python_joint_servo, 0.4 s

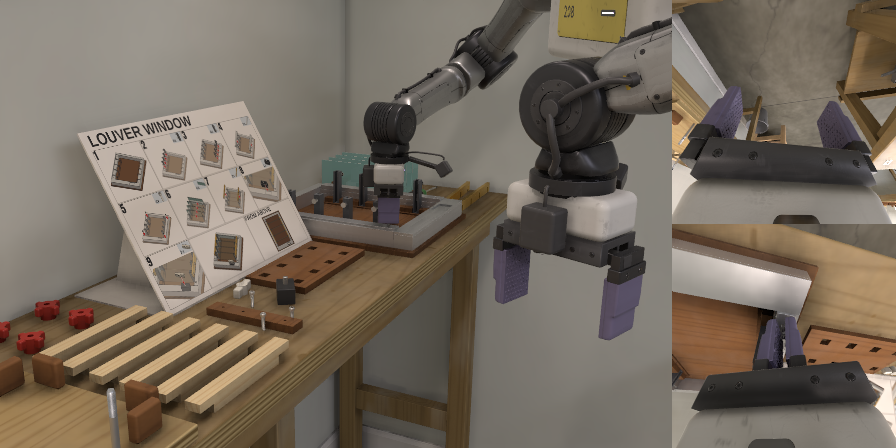R joints -2 63 -36 122 46 -77 57, 290 -351 67, 0 0 -100, 19 98 0, 8. L joints 36 92 -70 136 65 -66 86, 267 403 198, 0 0 -100, -58 82 0, 94. Torso joints 587. Base. Camera 527 1003 453, -10 -95 -28, -99 10 0
right.servo_j([-0.038, 1.099, -0.636, 2.127, 0.794, -1.336, 0.993])
right.gripper.move(0.008)
left.servo_j([0.621, 1.600, -1.222, 2.377, 1.129, -1.150, 1.492])
left.gripper.move(0.094)
torso.move(0.587)
base.move(0.000, 0.000, 0.000)

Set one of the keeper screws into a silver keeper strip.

right.servo_j([-0.040, 1.093, -0.639, 2.115, 0.789, -1.329, 0.988])
right.gripper.move(0.006)
